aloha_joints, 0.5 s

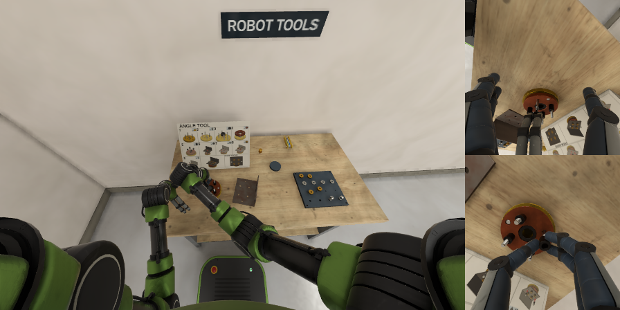R joints -50 28 74 -41 -103 -93, 484 153 87, 0 0 -100, -69 72 0, 7, tips 0 -12 145, 12 12 147, -12 12 146. L joints 12 -17 129 -1 -70 -156, 427 263 97, 13 -22 -97, 86 50 0, 126, tips 0 75 145, 12 -74 147, -12 -74 147. Torso joints 667. Base. Head 0 52. Camera 108 2 846, 62 0 -78, 0 -100 0
[0.213, -0.289, 2.248, -0.011, -1.218, -2.730, 1.00, 0.000, 0.075, 0.145, 0.012, -0.074, 0.147, -0.012, -0.074, 0.147, -0.877, 0.487, 1.297, -0.718, -1.804, -1.623, 0.06, 0.000, -0.012, 0.145, 0.012, 0.012, 0.147, -0.012, 0.012, 0.146, 0.667, 0.000, 0.000, 0.000, 0.001, 0.901]

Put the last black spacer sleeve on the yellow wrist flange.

[0.212, -0.289, 2.248, -0.012, -1.218, -2.730, 1.00, 0.000, 0.075, 0.145, 0.012, -0.074, 0.147, -0.012, -0.074, 0.147, -0.878, 0.483, 1.280, -0.715, -1.788, -1.608, 0.00, 0.000, -0.004, 0.142, 0.012, 0.003, 0.143, -0.012, 0.006, 0.144, 0.667, 0.000, 0.000, 0.000, -0.001, 0.901]
